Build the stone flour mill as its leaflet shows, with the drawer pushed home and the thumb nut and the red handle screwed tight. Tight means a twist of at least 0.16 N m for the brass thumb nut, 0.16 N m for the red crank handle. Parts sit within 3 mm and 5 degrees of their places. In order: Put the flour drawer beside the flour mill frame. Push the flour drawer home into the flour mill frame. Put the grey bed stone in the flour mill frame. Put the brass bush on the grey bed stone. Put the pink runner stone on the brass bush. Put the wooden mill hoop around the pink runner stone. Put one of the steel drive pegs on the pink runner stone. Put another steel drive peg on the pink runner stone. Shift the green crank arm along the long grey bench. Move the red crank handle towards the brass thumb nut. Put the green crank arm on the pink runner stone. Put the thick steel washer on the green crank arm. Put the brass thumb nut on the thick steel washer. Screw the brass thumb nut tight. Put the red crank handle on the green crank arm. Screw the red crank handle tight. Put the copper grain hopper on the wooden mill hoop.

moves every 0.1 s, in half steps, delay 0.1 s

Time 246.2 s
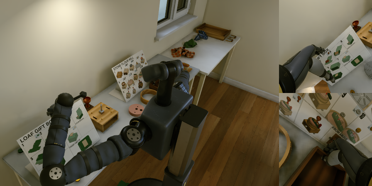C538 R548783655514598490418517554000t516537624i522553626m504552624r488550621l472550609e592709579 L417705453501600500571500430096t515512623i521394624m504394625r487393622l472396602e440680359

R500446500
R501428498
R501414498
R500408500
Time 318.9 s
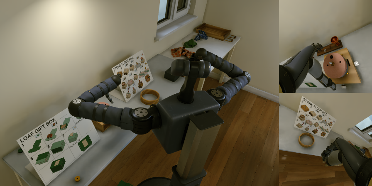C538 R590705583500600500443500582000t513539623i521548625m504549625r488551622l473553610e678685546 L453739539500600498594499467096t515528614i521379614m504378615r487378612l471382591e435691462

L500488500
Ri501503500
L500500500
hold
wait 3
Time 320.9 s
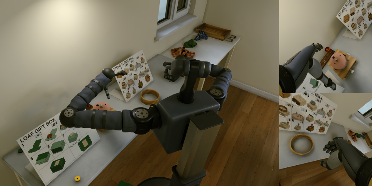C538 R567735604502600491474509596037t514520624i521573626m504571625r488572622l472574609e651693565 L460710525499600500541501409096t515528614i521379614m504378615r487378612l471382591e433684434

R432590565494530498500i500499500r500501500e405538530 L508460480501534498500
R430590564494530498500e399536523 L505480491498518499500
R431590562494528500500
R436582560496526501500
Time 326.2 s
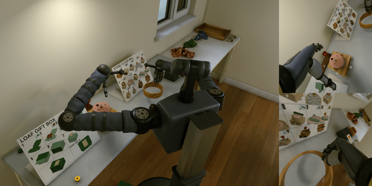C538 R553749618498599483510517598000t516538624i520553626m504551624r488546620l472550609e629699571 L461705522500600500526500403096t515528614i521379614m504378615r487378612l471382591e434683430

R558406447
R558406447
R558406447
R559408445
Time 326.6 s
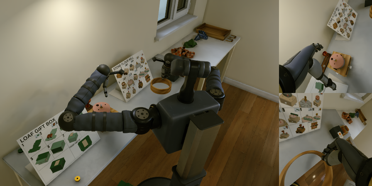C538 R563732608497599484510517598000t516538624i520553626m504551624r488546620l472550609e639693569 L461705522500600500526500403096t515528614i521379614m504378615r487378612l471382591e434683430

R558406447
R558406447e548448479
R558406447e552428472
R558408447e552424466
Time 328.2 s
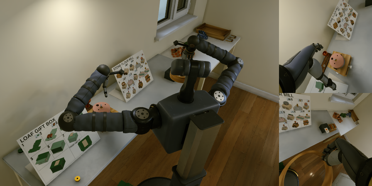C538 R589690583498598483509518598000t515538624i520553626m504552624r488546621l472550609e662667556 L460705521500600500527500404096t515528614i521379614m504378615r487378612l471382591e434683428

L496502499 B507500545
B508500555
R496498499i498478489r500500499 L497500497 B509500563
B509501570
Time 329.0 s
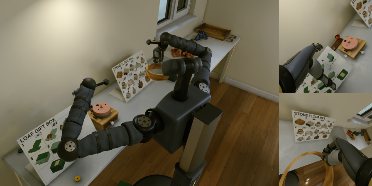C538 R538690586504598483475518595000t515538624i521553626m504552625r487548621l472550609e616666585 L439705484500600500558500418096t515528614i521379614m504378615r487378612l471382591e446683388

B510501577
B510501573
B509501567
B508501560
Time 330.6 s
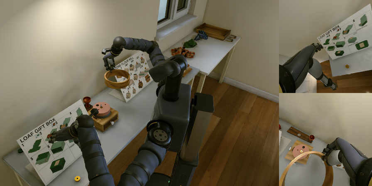C538 R461690548513598489425518563000t515538624i521553626m504552625r488547621l472550609e523666592 L439705407500600500594500467096t515528614i521379614m504378615r487378612l471382591e503683332

B499500546
R503498505t501532483m500494497r501496498 B500500530
B500500513
R501500504 L498500506
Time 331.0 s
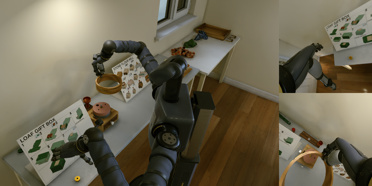C538 R452690535515598490418517554000t515538624i521553626m504552624r488547621l472550609e510666587 L447705393500600500598500478096t515528614i521379614m504378615r487378612l471382591e517683326

L498498506
hold
hold
hold
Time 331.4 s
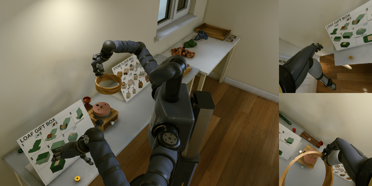C538 R452690536514598490418518554000t515538624i521553626m504552624r488547621l472550609e511667588 L446705394500600500598500478096t515528614i521379614m504378615r487378612l471382591e516683327

hold
hold
R499502502
R494518506
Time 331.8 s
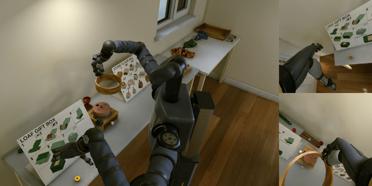C538 R452690536514598490418518554000t515538624i521553626m504552624r488547621l472550609e511667588 L446705394500600500598500478096t515528614i521379614m504378615r487378612l471382591e516683327

R483540514
R472566523501502502500
R466584529
R462596534501502502500
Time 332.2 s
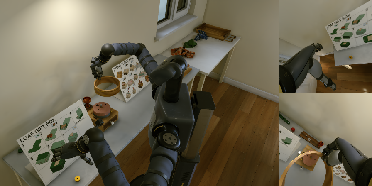C538 R449698538514599490418517554000t515538624i521553626m504552624r488547621l472550609e512671589 L446705393500600500598500478096t515528614i521379614m504378615r487378612l471382591e516683327

R460600536503502503500
R460594534503502503500i498477488m501495498e508526509
R466582529501502502500
R475560522501502502500
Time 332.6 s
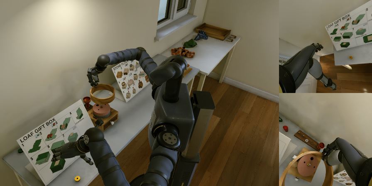C538 R440719546512599492418515556000t515538624i521553626m504552625r488547621l472550609e513678591 L446705394500600500598500478096t515528614i521379614m504378615r487378612l471382591e516683327

R485540514
R492518506
hold
hold
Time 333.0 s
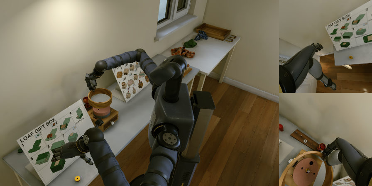C538 R436729549511599493419514556000t515538624i520553626m504552625r488547621l472550609e513681592 L446705394500600500598500478096t515528614i521379614m504378615r487378612l471382591e516683327

hold
hold
R506516506503500505500
R510536509503500509500
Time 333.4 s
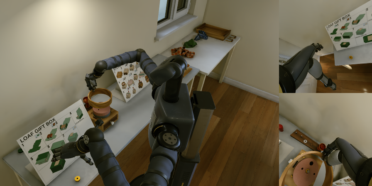C538 R436728549511599493419513557000t515538624i520553626m504552625r488547621l472550609e513681592 L446705394500600500598500478096t515528614i521379614m504378615r487378612l471382591e516683327

R510550507503500509500
R507552504
R504556501501500502500
R501556498503500503500
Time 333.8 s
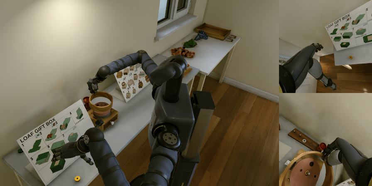C538 R438739551505600495418507557000t515538624i520553626m504552625r488547621l472550609e516686593 L446705394500600500598500478096t515528614i521379614m504378615r487378612l471382591e516683327

R503546497503500505500
R508534494505500506500
R510524495506500508500
R511520491505500510500
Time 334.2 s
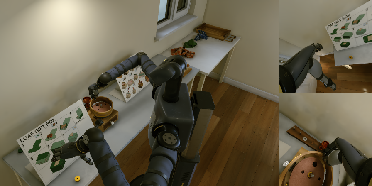C538 R438748550502600498418503557000t515538624i520553626m504552625r488547621l472550609e516688593 L446705394500600500598500478096t515528614i521379614m504378615r487378612l471382591e516683327

R511518491507500511500
R511518493507500511500
R502510499
R496504505500500500500
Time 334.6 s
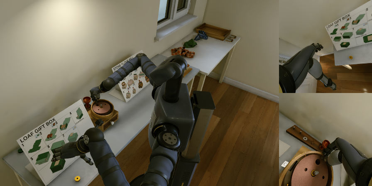C538 R440753549494600504418493557000t515538624i520553626m504552625r488547621l472550609e516691593 L446705394500600500598500478096t515528614i521379614m504378615r487378612l471382591e516683327

R489502507t502531484i498476487e494490498
R489502507499500498500e496492499
R492506506495500494500
R494508505493500489500i497477488
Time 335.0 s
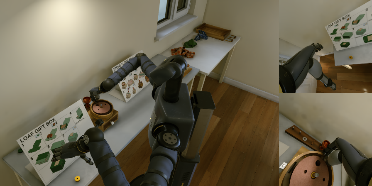C538 R439753550494600503418494557000t515538624i522553625m504552625r488547621l472550609e516689593 L446705394500600500598500478096t515528614i521379614m504378615r487378612l471382591e516683327

R497506503
hold
hold
R501498498
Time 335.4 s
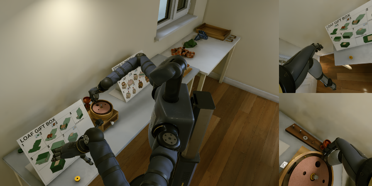C538 R438755551499600500418499557000t515538624i522553625m504552625r488547621l472550609e515690593 L446705394500600500598500478096t515528614i521379614m504378615r487378612l471382591e516683327

Rt501524490i498483492m500496499r500497499
Rt500509498i499494498m500499500r500499500
R500500500t500499500i501501500m500501500r500501500l500501500
Rt501498500i503502500m500502500r500503500l500503500
Rt500497499i501503499m500503499r500504500l500504500
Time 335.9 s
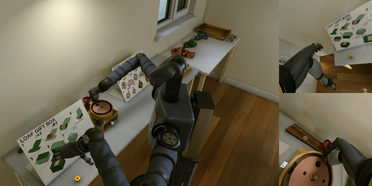C538 R438754551499600500418499557002t515537624i521555626m504553625r488547621l472551609e515690593 L446705394500600500598500478096t515528614i521379614m504378615r487378612l471382591e516683327

Rt500496500i501503500m500504500r500505500l500505500
Rt500490500i500510500m500509500r500515501l500513500
Rt500489501i500508500m500508500l500511500
Rt500488501m500506500r500511500l500509500
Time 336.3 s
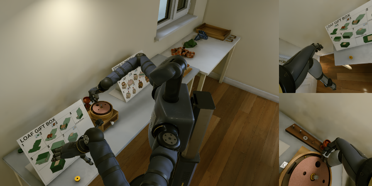C538 R438754551499600500418499557011t515535623i522561626m504560625r487558622l472560609e515690593 L446705394500600500598500478096t515528614i521379614m504378615r487378612l471382591e516683327

Rt500489502i499501500l500504500
R502498501
R502484501
R500464500
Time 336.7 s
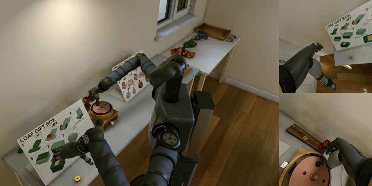C538 R438754550499600500418499557025t515525624i521565625m504564625r488565622l472566609e515690593 L446705394500600500598500478096t515528614i521379614m504378615r487378612l471382591e516683327

R500442500t500505500
R500430500t500506500
R500438500t500506500
R500452500
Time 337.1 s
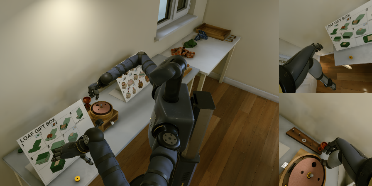C538 R438743551499600500418499557023t515526625i521564626m504564625r488565622l472566609e517687594 L446705394500600500598500478096t515528614i521379614m504378615r487378612l471382591e516683327

R500474500
hold
hold
hold
hold
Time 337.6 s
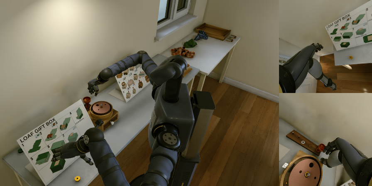C538 R438737550499600500418499557020t515529625i521564626m504564625r488565622l472566609e517685594 L446705394500600500598500478096t515528614i521379614m504378615r487378612l471382591e516683327

Rt500499500i500502501
Rt499491501i499512502m500492494r500495497l501499500
Rt499476502i497527502m501482477r501482485l504488495
Rt500466499i495535498m502480461r502476467l507475479
Rt501468497i496529496m502489459r502481452l506474461
Ri497515496m501497476r501493462l503487460
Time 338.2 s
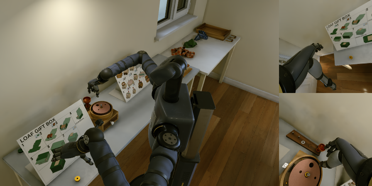C538 R438737550499600500418499557045t514508627i518590628m505546602r489547605l476553602e517685594 L446705394500600500598500478096t515528614i521379614m504378615r487378612l471382591e516683327

Rm500499491r501499482l500498475
Rt500497499m500500496r501499496l500500491
Rm500501496r500500498l500500498
R500492500502490501500t500512501i500492501r500501497l500500496
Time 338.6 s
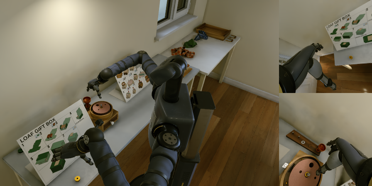C538 R438737550499600500418499557070t515488623i515605624m506542577r490539569l479539563e517685594 L446705394500600500598500478096t515528614i521379614m504378615r487378612l471382591e516683327

R500482500504474499500t500516501i500488501
R496470499506456495500t500515501i500488501r500501499
R493464496507444496500t500512500i500487500e525486508
R486462491509438497500t500514500i500487500
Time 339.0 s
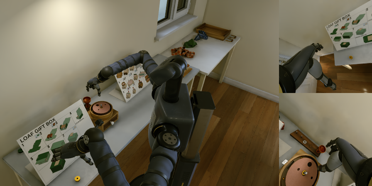C538 R438734550500600503409499541051t515503624i515593625m506544574r490540566l479539560e520685595 L446705394500600500598500478096t515528614i521379614m504378615r487378612l471382591e516683327

R479464485509434499500t500514500i500488500
R461468476511430499500t500512500i500488500
R437472466512426502500t500509500i500488500
R416482453511426504500t500508500i500488500
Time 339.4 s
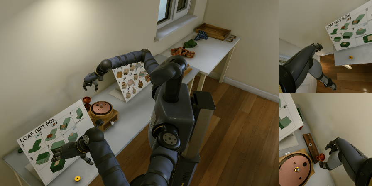C538 R433726548499600510400500494028t515518625i515578625m506544574r490540566l479539559e521683595 L446705394500600500598500478096t515528614i521379614m504378615r487378612l471382591e516683327

R402496445510434503500t500509500i500495500
R399518442507442504500t500503500i500495500e409498449
R404544445507450504500t500504500i500496500e418510448
R418570454506458506500t500505498i500492498r500500499e426526448
